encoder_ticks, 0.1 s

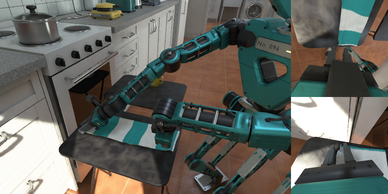R joints 70 14 -113 25 45 -31 -100, 734 -324 601, 70 -34 -62, -40 -91 4, 26. L joints 76 8 -88 60 102 -79 5, 476 -38 674, -28 -30 -91, -64 -65 41, 26. Torso joints 10. Camera 756 357 1160, -37 -76 -53, -90 43 1
2847,2208,759,2334,2563,1693,911,26,2911,2135,1043,2736,3207,1144,2106,26,10

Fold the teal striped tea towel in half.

2845,2209,758,2335,2561,1694,915,0,2911,2134,1044,2734,3207,1143,2105,26,10
